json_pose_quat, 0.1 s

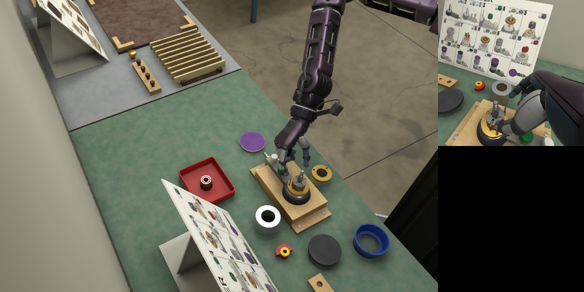R 449 -211 127, 2 53 -85, 100 -4 0, 28, tips 13 11 105, 13 68 105, 6 36 62, -8 34 55, -18 33 50. Base. Camera 871 156 861, -31 -55 -78, -87 49 0
{"arm": {"position": [0.449, -0.211, 0.127], "rotation": [0.191, -0.692, -0.667, -0.198], "gripper": 0.028, "thumb": [0.013, 0.011, 0.105], "index": [0.013, 0.068, 0.105], "middle": [0.006, 0.036, 0.062], "ring": [-0.008, 0.034, 0.055], "little": [-0.018, 0.033, 0.050]}, "base": [0.000, 0.000, 0.000]}

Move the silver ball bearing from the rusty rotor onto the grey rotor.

{"arm": {"position": [0.449, -0.202, 0.127], "rotation": [0.133, -0.707, -0.681, -0.138], "gripper": 0.032, "thumb": [0.013, 0.009, 0.105], "index": [0.013, 0.070, 0.105], "middle": [0.006, 0.036, 0.061], "ring": [-0.008, 0.033, 0.054], "little": [-0.017, 0.033, 0.049]}}
